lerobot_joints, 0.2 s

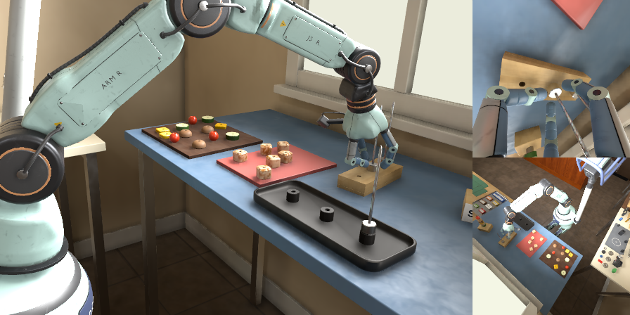R joints -5 32 70 7 45 -19, 667 79 52, 36 13 -93, 87 32 38, 33, tips 0 -16 133, 25 14 147, -25 14 147. Torso joints 144. Base. Camera 108 -740 405, 26 90 -35, 96 -27 3
{"j1.pos": -4.7, "j2.pos": 31.8, "j3.pos": 70.1, "j4.pos": 6.7, "j5.pos": 45.4, "j6.pos": -19.3, "grip.pos": 23, "thumb_x.pos": 0.0, "thumb_y.pos": -15.9, "thumb_z.pos": 132.9, "index_x.pos": 24.8, "index_y.pos": 13.6, "index_z.pos": 147.3, "middle_x.pos": -25.1, "middle_y.pos": 13.8, "middle_z.pos": 147.2, "t1.pos": 144.4, "forward.pos": 0.0, "left.pos": 0.0, "turn_left.pos": 0.0}

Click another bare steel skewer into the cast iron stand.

{"j1.pos": -4.8, "j2.pos": 32.3, "j3.pos": 70.5, "j4.pos": 6.7, "j5.pos": 44.3, "j6.pos": -19.3, "grip.pos": 23, "thumb_x.pos": 0.0, "thumb_y.pos": -16.0, "thumb_z.pos": 132.9, "index_x.pos": 25.5, "index_y.pos": 13.7, "index_z.pos": 147.3, "middle_x.pos": -25.6, "middle_y.pos": 13.5, "middle_z.pos": 147.3, "t1.pos": 144.4, "forward.pos": 0.0, "left.pos": 0.0, "turn_left.pos": 0.0}
